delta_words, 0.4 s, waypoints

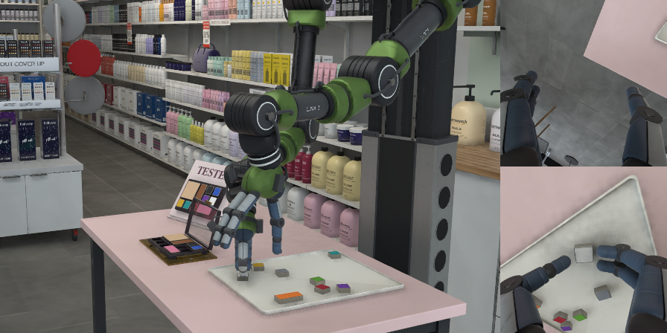R -11 561 1557, 0 100 0, 0 0 100, 33, tips 0 -26 130, 12 25 130, -12 25 131. L 5 374 1201, -21 95 -21, 68 30 67, 126, tips 0 75 145, 12 -74 147, -12 -74 147. Base. Camera 1439, 0 19 98, 100 -1 0

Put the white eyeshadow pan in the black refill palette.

R down 6 close 1t500500500i500500500m500500500 L right 0 B500500500
